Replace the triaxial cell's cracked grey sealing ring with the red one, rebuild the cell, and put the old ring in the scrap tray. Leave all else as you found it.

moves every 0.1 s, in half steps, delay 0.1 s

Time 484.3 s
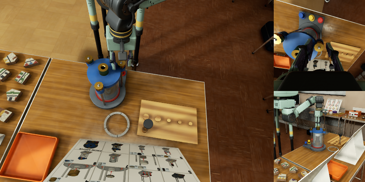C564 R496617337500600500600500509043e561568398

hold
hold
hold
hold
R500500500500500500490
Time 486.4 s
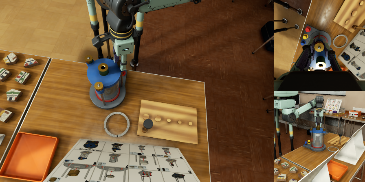C564 R496617336500600500528500404028e563576393

hold
R498500503500524500500
R498500503500544500500e500504497
R498500503500548500500e496490505
R499498504500540500500
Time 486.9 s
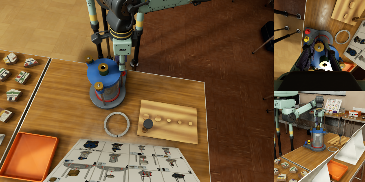C564 R496617336500600500508500400028e563577393

R500498503501524498500
R500500503501510498500
hold
hold
R502498504500522500500
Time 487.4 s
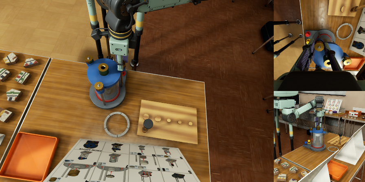C564 R495617336500600500490500400028e563577393

R502498504500544500500e502502501
R502500504501548498500e498488506
R503500502501540498500
R502500501500524500500
R502500501500510500500
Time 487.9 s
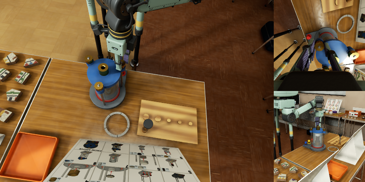C564 R495617336500600500465500406028e563577393

hold
hold
R502500501501524498500e500504497
R503500502501546498500e500500500
R502500501500550500500e499490507
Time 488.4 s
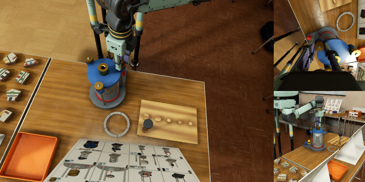C564 R495617336500600500458500409028e563578392

R503500500498540499500
R503500500498526499500
hold
hold
R502500501501502498517
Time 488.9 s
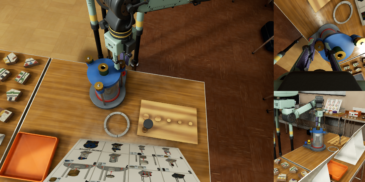C564 R495617336500600499431499427028e563578393

hold
hold
hold
hold
hold
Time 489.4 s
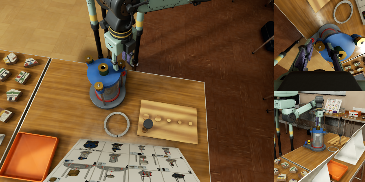C564 R496617337500600500430500428045e563577392

hold
hold
R500490500500490500500
R500478500500480500500
R498466499500476500500
R493462499500476500500
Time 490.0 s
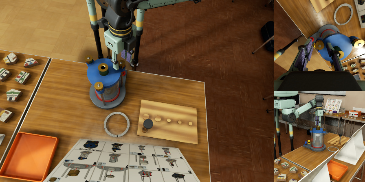C564 R496614337501600500437500422045e563575393

R475468503500476500500
R455478508500478500500e477458490
R440490508500478500500
R436498510500478500500e476476466
R431502509499476502500e477492451
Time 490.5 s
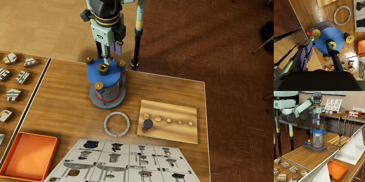C564 R485608338501600500455500411045e558565391

R433500508499476502500e476502443
R435498507500478500500e471502444
R438498507502478501500e472506445
R452504505500476503500e478510454
R472510503499476502500
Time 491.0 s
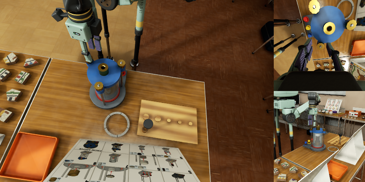C564 R469608340501600500475500403045e550564377

R486518502500476500500e493500489
R492520501500480500500e500514487
R496524499500488500500e504528482
R498528499e505532484
R500526500
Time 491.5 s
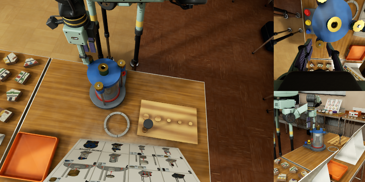C564 R466613340501600500491500400045e549567372

R500524500
R500514500
hold
hold
R500500500499500502475
hold
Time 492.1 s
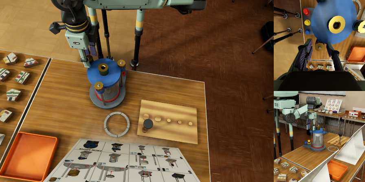C564 R465617340501600500491500400045e549570370

R500500497
hold
hold
hold
hold
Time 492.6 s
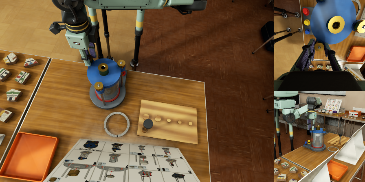C564 R465617340500600499491499400028e550571370

hold
R500500500500500500490
hold
hold
hold
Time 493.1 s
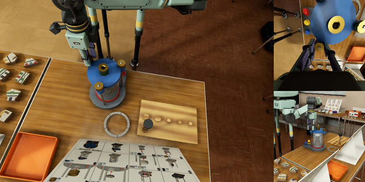C564 R465617340500600499491499400028e550571370

hold
R500500500500518500500
R500500500501538498500
R500500500501544498500
R500500500500538500500
R502500501500522500500
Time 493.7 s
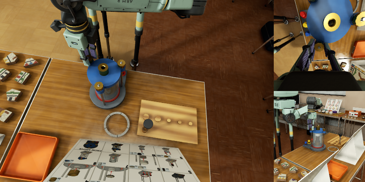C564 R465617340501600500472500404028e549574368

R502500501500510500500
hold
hold
R502500501500522500500
R500500500500540500500
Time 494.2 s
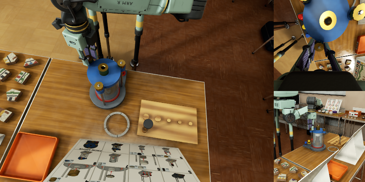C564 R465617340500600500463500407028e549576367

R502500501500544500500e499506494
R502500501500536500500e501484508
R503500500500522500500
hold
hold
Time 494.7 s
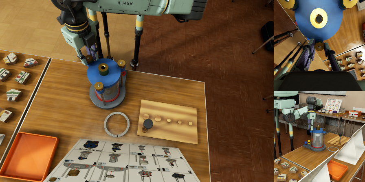C564 R465617340500600500439500421028e550576367

R501500498500522497500
R501500498500540497500e497514490
R501500498500544500500e500502500
R503500500500536500500e503486510
R503500500498524499500
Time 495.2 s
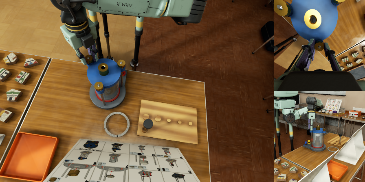C564 R465617340500600500424500435028e549578366

hold
hold
R501500498500504500517
hold
hold
